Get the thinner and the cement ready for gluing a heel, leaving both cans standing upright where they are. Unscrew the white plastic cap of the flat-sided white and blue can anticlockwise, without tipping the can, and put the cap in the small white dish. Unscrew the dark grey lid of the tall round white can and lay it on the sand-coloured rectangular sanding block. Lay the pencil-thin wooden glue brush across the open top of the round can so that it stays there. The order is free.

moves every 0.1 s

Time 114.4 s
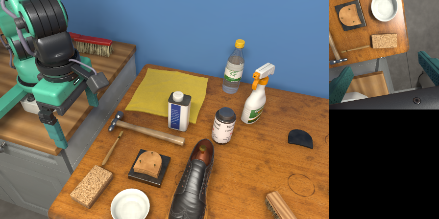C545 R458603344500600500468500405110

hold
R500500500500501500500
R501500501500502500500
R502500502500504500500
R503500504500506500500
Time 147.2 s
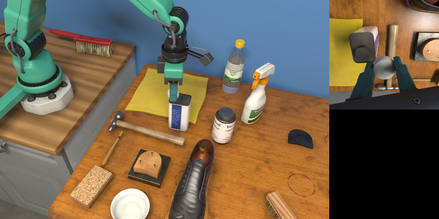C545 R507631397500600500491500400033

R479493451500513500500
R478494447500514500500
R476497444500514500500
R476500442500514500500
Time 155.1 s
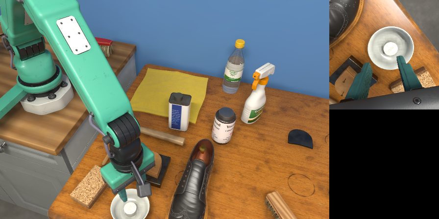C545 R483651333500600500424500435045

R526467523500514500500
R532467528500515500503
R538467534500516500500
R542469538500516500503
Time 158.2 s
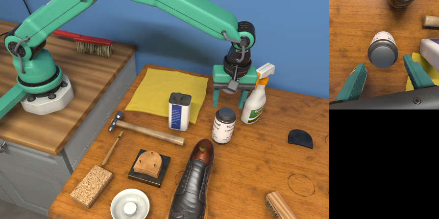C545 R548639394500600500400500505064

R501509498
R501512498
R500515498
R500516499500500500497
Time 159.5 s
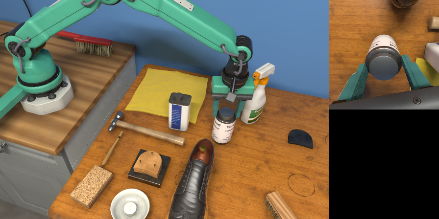C545 R548647394500600500400500505058

hold
hold
R500500500500500500460
R500500500500500500460
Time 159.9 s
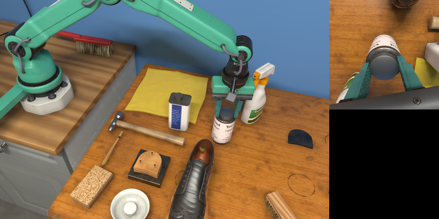C545 R548647394500600500400500505045

R500500500500500500490
R500500500500500500490
R500500500500500500490
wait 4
R500501500
R500504500
R500507500
R500510500
R500511500
R500512500
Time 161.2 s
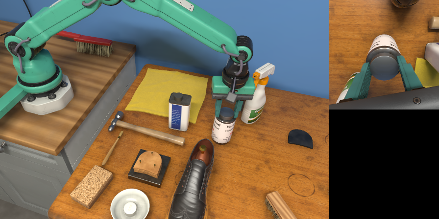C545 R548647394500600500400500505044

hold
R499513500
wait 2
R500512500
hold
R500512500500499500500
R499512500500497500500
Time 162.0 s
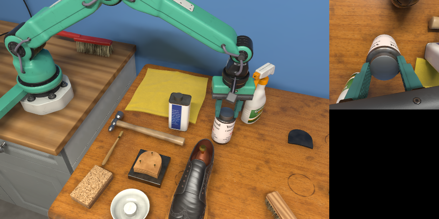C545 R548647394500600500400500505044

R499513500500494500500
R499512500500490500500
R499512500500488500500
R499513501500486500500
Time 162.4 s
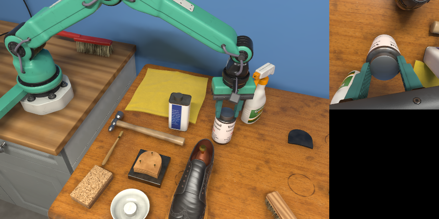C545 R548647393500600500400500495044

R499513501500486500500
R498513500500485500500
R498513500500485500500
R498513500500486500500
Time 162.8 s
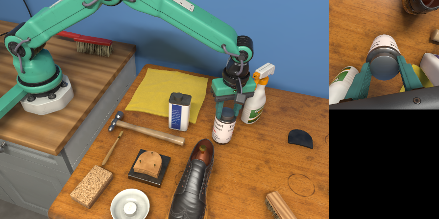C545 R548647394500600500402500480044

R498513500500489500500
R498513500500491500500
R498514500500493500500
hold
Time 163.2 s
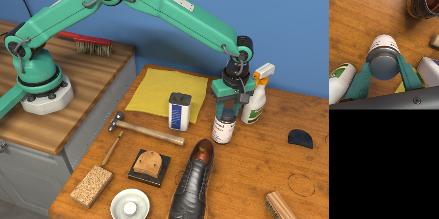C545 R548647394500600500404500471044

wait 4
R498515500
R498516500
hold
R498517500
hold
hold
hold
R498517500500498500500
R498517500500496500500
R498517500500493500500
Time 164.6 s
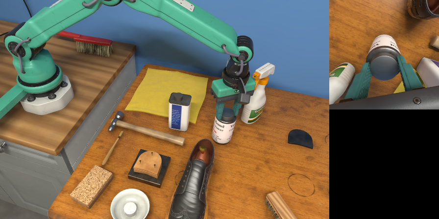C545 R548647394500600500405500470044

R498517500500492500500
R498517501500492500500
R498517501500493500500
R498517501500494500500
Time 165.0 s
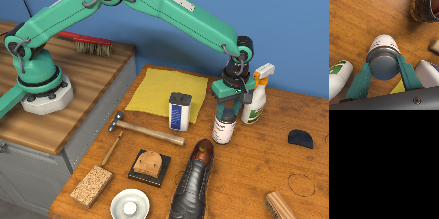C545 R549647393500600500407500463044

hold
hold
hold
R497516501500498500500
R497512501
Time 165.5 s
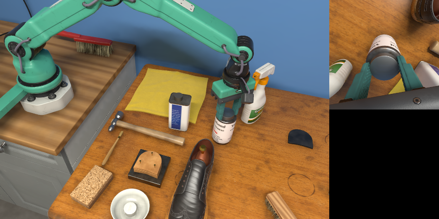C545 R549647393500600500408500461044

R497508501
R498506500
R498504500
hold
R498503500
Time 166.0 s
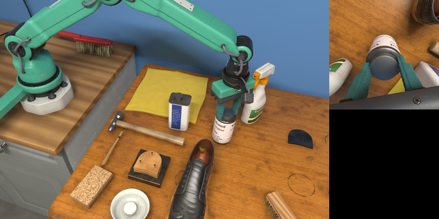C545 R548647394501600500409501460044

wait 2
R498502500
hold
R498503500500503501500
R499503500500507501500
R499503500500514501500
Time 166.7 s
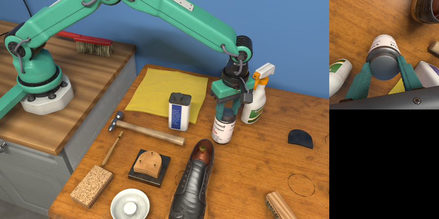C545 R548647393500600500408500462044

R499502501500519500500
R499502501500523500500
R499502500500525500500
R500503500500526500500
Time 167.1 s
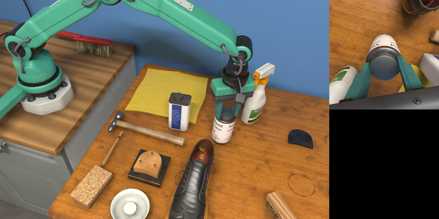C545 R548647394500600500401500484044

R500502500500525500500
R500502500500521500500
R499502500500516500500
hold
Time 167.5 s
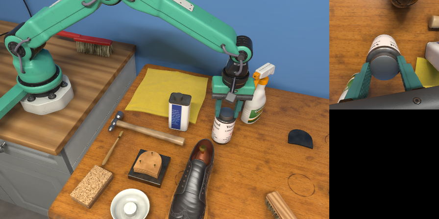C545 R548647394500600500400500509044

R500502500500505500500
hold
hold
hold
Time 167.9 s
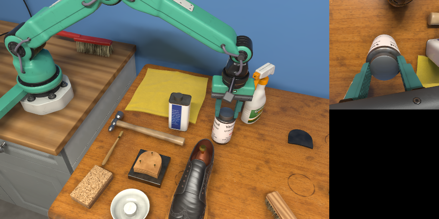C545 R548647394500600500401500513044

R500503500
R500505500
R500508500
R500511500
R500514500
R500515500
R499516500
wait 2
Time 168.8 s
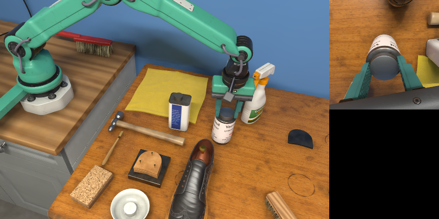C545 R548647394500600500401500513044

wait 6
R500517500
hold
hold
R499517500
R498518501
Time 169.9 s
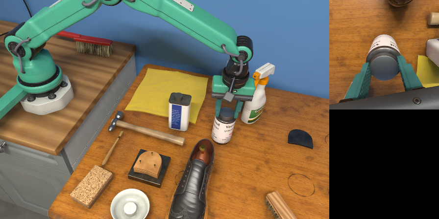C545 R548647394500600500401500513044

R497518501
R497519501
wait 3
R497520501
hold
R497520501500499500500
R497520501500497500500
R497520501500494500500
R497520501500492500500
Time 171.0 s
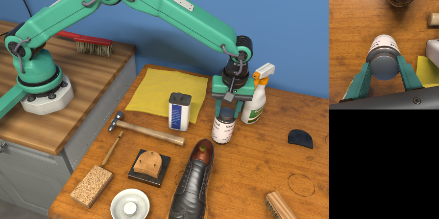C545 R548647394500600500401500511044

R496520501500490500500
R496520501500490500500
R496520501500490500500
R497520501500490500500
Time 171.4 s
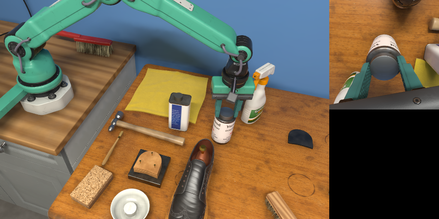C545 R548647394500600500400500501044

R497520500500490500500
R497520500500492500500
hold
hold
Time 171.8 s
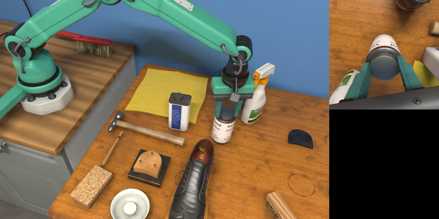C545 R548647394500600500400500495044

hold
R497521500
R497522500
R497522500500498500500
R497522500500496500500
R497522500500490500500
R496522500500482500500
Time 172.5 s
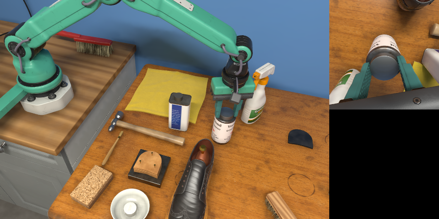C545 R548647394500600500401500490044

R496522500500477500500
R496522501500476500500
R496522500500483500500
R500500500500502500500
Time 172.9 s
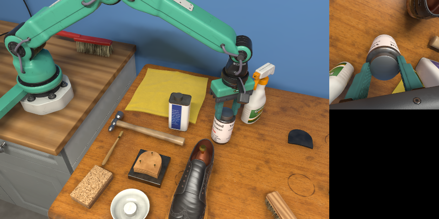C545 R548647394500600500405500468044

hold
hold
hold
hold
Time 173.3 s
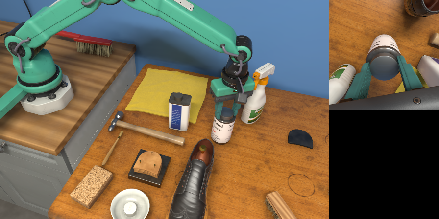C545 R548647394500600500403500475044

R500501500500504500500
R500501500500508500500
R500501500500514500500
R500501500500518500500
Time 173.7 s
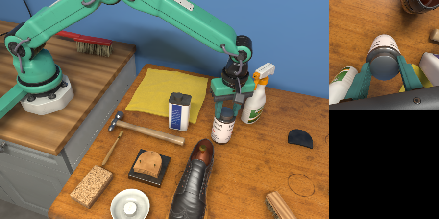C545 R548647394500600500401500485044

R500501500500520500500
R500501500500521500500
R500501500500518500500
R500501500500515500500
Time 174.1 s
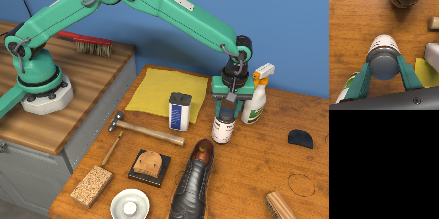C545 R548647394500600500400500505044

hold
R500501500500505500514
R500501500500502500505
hold
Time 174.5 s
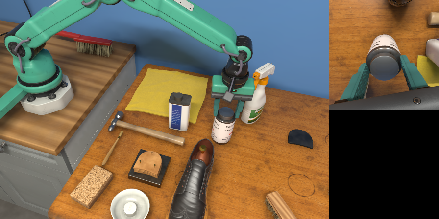C545 R548647394500600500401500513049

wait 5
R500499500
R500498500
R500497500
hold
R500497500
